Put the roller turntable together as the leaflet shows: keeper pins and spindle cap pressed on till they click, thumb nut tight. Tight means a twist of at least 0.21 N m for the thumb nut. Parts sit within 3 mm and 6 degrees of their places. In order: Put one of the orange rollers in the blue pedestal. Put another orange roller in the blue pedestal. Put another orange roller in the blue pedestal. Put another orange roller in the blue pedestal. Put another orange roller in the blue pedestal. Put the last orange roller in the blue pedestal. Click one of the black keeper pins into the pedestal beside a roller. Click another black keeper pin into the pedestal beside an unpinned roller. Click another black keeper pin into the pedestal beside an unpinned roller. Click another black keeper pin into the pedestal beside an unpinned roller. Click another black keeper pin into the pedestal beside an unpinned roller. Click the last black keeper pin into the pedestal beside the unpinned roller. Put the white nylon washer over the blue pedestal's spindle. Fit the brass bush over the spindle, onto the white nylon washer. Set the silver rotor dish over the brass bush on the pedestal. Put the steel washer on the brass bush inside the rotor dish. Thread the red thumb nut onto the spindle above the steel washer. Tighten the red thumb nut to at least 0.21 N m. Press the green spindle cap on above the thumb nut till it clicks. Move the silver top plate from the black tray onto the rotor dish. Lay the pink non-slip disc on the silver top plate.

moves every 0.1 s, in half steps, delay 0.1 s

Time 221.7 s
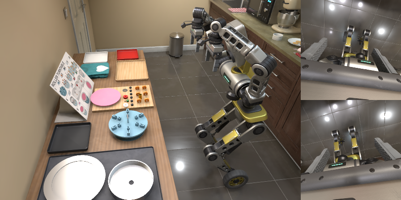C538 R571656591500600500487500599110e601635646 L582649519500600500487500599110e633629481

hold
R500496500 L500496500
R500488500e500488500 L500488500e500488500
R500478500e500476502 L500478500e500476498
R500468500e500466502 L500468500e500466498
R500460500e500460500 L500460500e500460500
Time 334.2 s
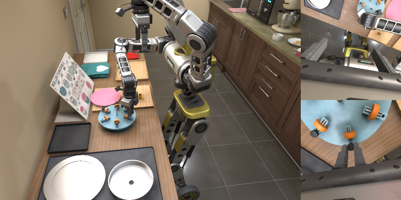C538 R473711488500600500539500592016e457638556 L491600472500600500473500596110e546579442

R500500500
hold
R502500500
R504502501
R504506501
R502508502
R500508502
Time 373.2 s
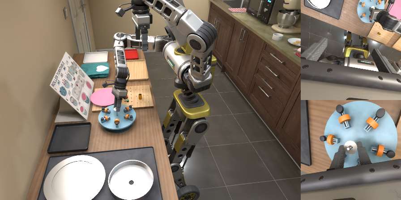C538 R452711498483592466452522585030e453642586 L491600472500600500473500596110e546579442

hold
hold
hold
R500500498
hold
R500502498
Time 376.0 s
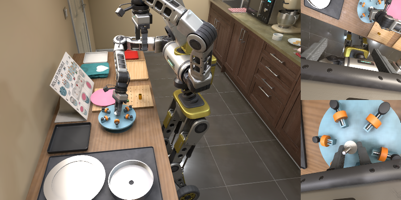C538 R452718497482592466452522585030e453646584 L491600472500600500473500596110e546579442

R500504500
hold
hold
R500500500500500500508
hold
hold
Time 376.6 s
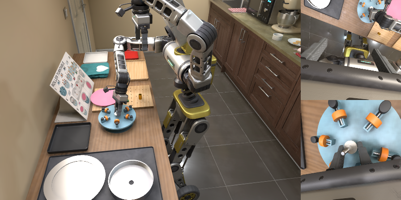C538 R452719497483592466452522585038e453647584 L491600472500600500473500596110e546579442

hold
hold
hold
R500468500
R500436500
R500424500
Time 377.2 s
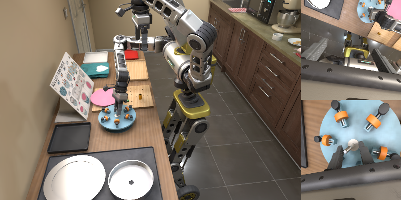C538 R452714497482592466452522585038e453645585 L490600472500600500473500596110e546579442

R502430502502502498503e506454503
R511454520511508496500
R522480538522512492497
R526494547526514490497
R528498549526516490500
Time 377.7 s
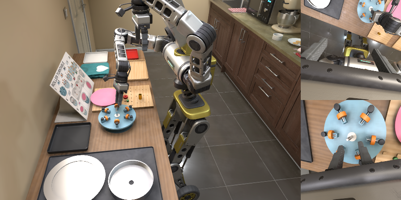C538 R455701503484596477458514590035e454635586 L491600472500600500473500596110e546580443

R528496551524516490497
R532496552524518488500
R541504568516520487500
R554514586508522487497
R560520598504522487500
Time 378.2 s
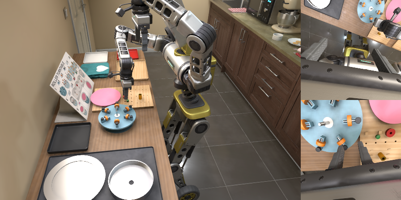C538 R466702522494600498477500597032e455632592 L491600472500600500473500596110e546580443

R561522596502520486500e518510582
R551528582502514490500
R539534568
R536538561
R535538559
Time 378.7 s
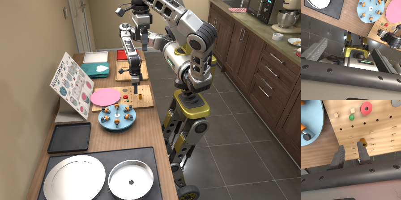C538 R479710544500600500487500599032e460637611 L491600472500600500473500596110e546579442

R525542543
R516544527
R508530512
hold
R500500500
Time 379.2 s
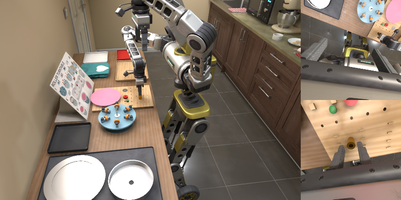C538 R483718550500600500487500599032e463642616 L491600472500600500473500596110e546579442

hold
R500502500
R500510500
R500518500
R502522500
R502522498
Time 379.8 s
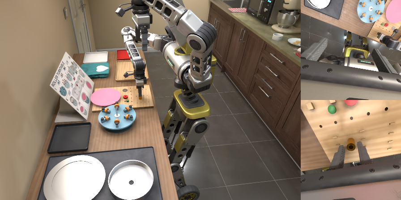C538 R483721550500600500487500599032e462643616 L491600472500600500473500596110e546579442

R502522498e495508491
R500518500
R500510502
hold
hold
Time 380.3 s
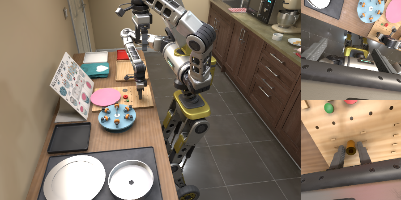C538 R483725550500600500487500599032e461646615 L491600472500600500473500596110e546580443

hold
R498500500500500500497
hold
R500500500500500500497
hold
R500500500500500500497
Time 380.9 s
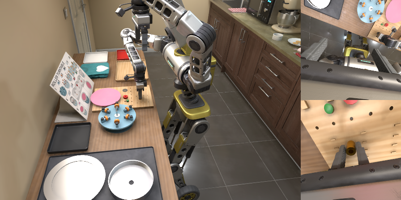C538 R483725550500600500487500599026e462646615 L491600472500600500473500596110e546580443

hold
R500500500500500500497
hold
R500500500500500500497
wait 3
R500480500
R499456496
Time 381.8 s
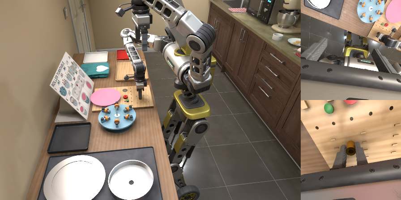C538 R483725550500600500487500599022e462646615 L491600472500600500473500596110e546580443

R489436482
R479430466
R470444450
R462460439e477470443
R459468434
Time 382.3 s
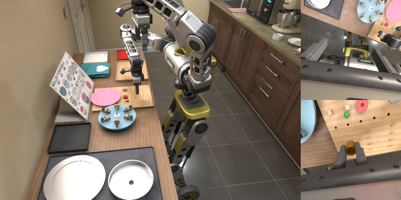C538 R478710542500600500487500599022e460637611 L491600472500600500473500596110e546580443

R459468432
R460468434
R459468434
R460478434
R460486434
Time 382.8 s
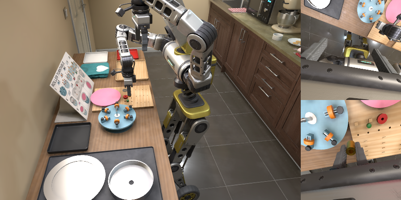C538 R467701524501600500487500599022e456632595 L491600472500600500473500596110e546579442

R460488434
R460486434
R460486434
R460488434e502496440
R463496443
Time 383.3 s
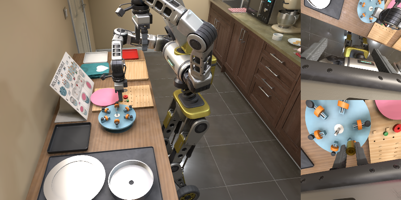C538 R457698505501600501487500599022e454632578 L491600472500600500473500596110e546579442

R469504454
R484514475
R495516493
R500512500
hold
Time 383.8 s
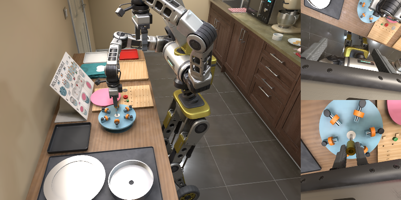C538 R452700497501600500487500599022e455634568 L491600472500600500473500596110e546580442

R500500500
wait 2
R500500502
R500502502
R500508500
R502514500
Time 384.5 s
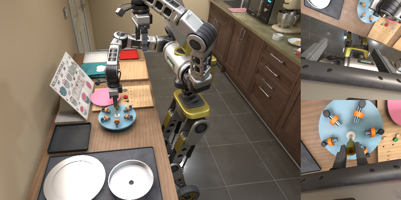C538 R451701497500600500487500599022e455635569 L491600472500600500473500596110e546580442

R502516500
R500516500
R498516500
R498516500
R500516500
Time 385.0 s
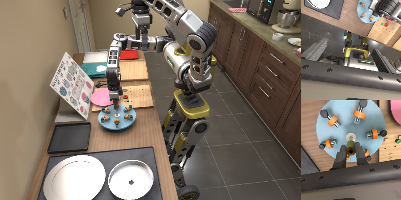C538 R451705497500600500487500599022e454637568 L491600472500600500473500596110e546580442

R502514500
R502508500
hold
hold
R500502500
R500506500
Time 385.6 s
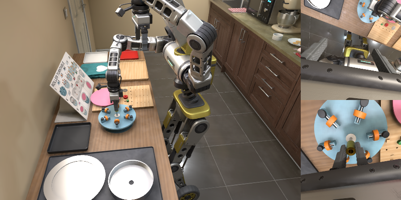C538 R452708497500600500487500599022e454638568 L491600472500600500473500596110e546580442

R498508500
R498506500
R500506500
R500506500
R500510500
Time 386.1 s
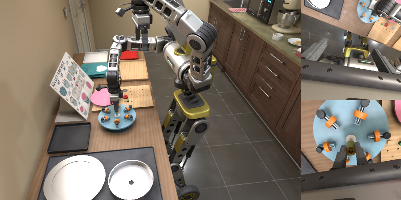C538 R452710497500600500487500599022e454639568 L491600472500600500473500596110e546580442

R500512502
R500514502
R500516500
R500516500
R500516500
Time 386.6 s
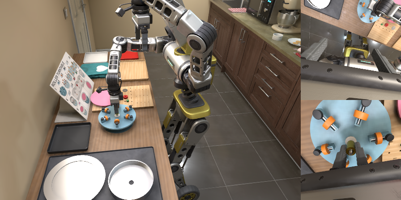C538 R452714498500600500487500599022e454642567 L491600472500600500473500596110e546580442

R500516500
R500514500
R500508500
hold
hold
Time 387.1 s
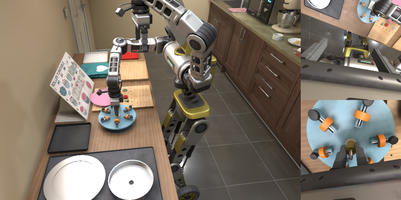C538 R451717498500600500487500599022e454643567 L491600472500600500473500596110e546580442

R500500500500500500512
hold
hold
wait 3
R500474500 L503532472500486500493e503520460
R502448502 L507562446500474500487e503544421
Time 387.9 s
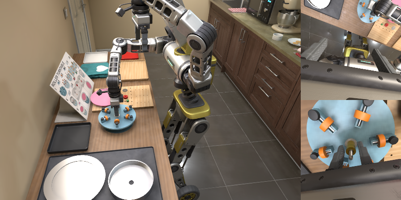C538 R452716498500600500487500599034e454642567 L491600472500600500472500596110e547581439

R502436500 L509574435500470500500e503556413
R503440507 L508572441500468500493
R503456543 L507572446500468500500e517548438
R505478580500500500505 L507570446500468500493
R506494596e502484594 L505568446500468500500e515550448
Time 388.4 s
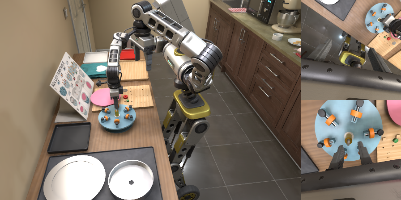C538 R452703502500600500487500599034e454635573 L493618457500600500448500585090e549592422

R505500600 L505568446500470500494e509558449
R505502602 L505570444500470500500
R507502603 L506570442500468500493
R508502605 L508572442500468500500
R509502603502500498504 L508572442500470500493e519568463
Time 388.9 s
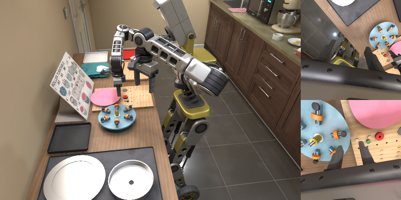C538 R453702529500600499487500599039e457634600 L495638442500600500425499566070e554608409

R509500603 L506572440500470500500
R508500605 L506574440498468500494
R508508605500500500500e565512592 L506574442498468500500
R505518600 L506572442500470500493
R503536590 L506570442500470500500
